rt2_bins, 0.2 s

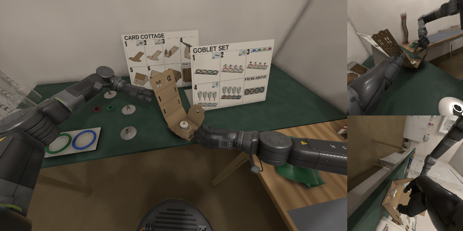R 432 -91 64, 82 36 -44, -40 92 0, 22, tips 15 20 124, 15 72 125, 6 43 74, -10 40 66, -22 39 60. L 543 158 62, -37 -39 -84, -13 92 -37, 30, tips 56 -103 75, 27 -143 97, 4 -153 102, -18 -144 98, -40 -122 87. Base. Head 3 40. Camera 162 4 475, 64 4 -77, 5 -100 -1

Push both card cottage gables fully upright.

0 132 126 124 127 130 129 204 128 128 127 128 123 127 128 128 125 128 129 126 129 129 126 128 128 128 128 128 128 176 128 128 128 128 128 128 128 128 128 128 128 128 128 128 128 128 128 128 128 128
